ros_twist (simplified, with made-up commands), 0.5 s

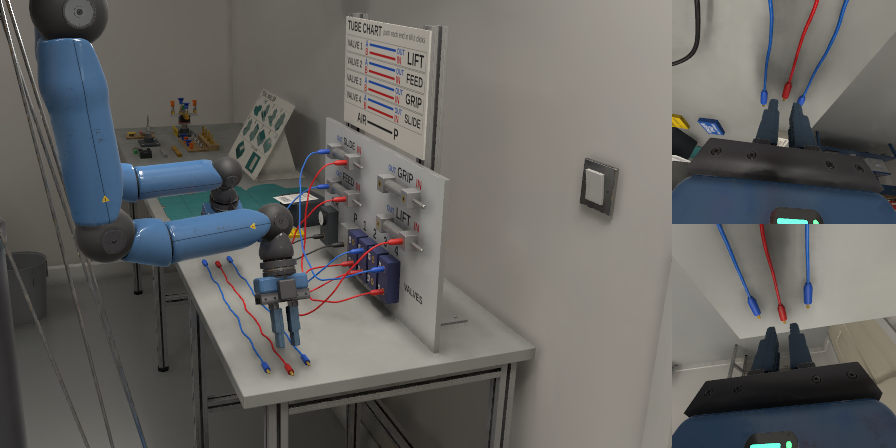R 422 -226 63, 1 -37 -93, 100 3 0, 18. L 416 335 62, -2 37 -93, -100 -4 0, 19. Base. Camera 29 -1515 734, 34 89 -31, 94 -35 2

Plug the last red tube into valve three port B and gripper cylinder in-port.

right_twist: {linear: {x: 0.001, y: 0.000, z: -0.021}, angular: {x: -0.16, y: 0.00, z: 0.00}}
right_gripper: {position: 0.019}
left_twist: {linear: {x: -0.002, y: 0.001, z: -0.020}, angular: {x: 0.17, y: 0.01, z: -0.02}}
left_gripper: {position: 0.019}
cmd_vel: {linear: {x: 0.000, y: 0.000}, angular: {z: 0.000}}
